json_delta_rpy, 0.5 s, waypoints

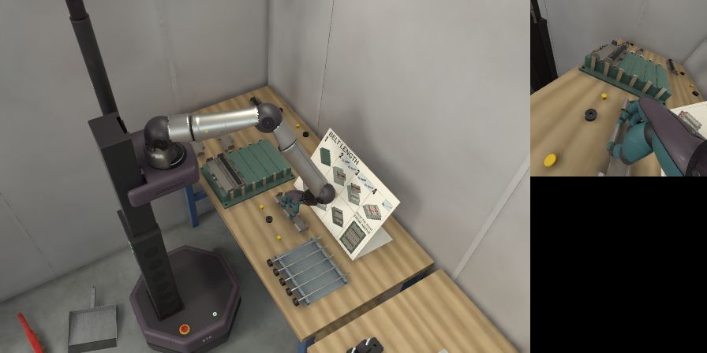R 429 -223 34, -31 0 -95, -1 100 0, 18, tips 15 23 124, 15 68 125, 7 44 66, -10 40 59, -21 40 53. Base. Camera -182 -1120 1488, 32 57 -75, 87 -49 1

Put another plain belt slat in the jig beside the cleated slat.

{"arm": {"position": {"x": 15.7, "y": 2.8, "z": 85.7}, "rotation": {"roll": 0.0, "pitch": 0.1, "yaw": -18.9}, "grip": 0.04, "thumb": {"thumb_x": 2.8, "thumb_y": 21.0, "thumb_z": -6.1}, "index": {"index_x": 3.6, "index_y": -19.3, "index_z": -5.9}, "middle": {"middle_x": 0.0, "middle_y": 1.0, "middle_z": -3.8}, "ring": {"ring_x": 0.0, "ring_y": 1.1, "ring_z": -2.2}, "little": {"little_x": 0.0, "little_y": 1.0, "little_z": -2.0}}, "base": {"forward": -0.2, "left": -0.3, "turn_left": 0.0}}
